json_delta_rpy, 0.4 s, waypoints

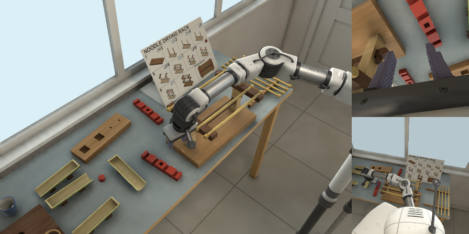R 504 607 184, 24 2 -97, -12 99 -1, 48. Base. Camera -162 963 1100, 61 -32 -72, -47 -88 0

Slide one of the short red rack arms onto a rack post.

{"arm": {"position": {"x": 24.8, "y": 41.0, "z": -113.2}, "rotation": {"roll": 0.5, "pitch": -1.0, "yaw": 18.2}}, "base": {"forward": 0.0, "left": 0.1, "turn_left": 0.0}}
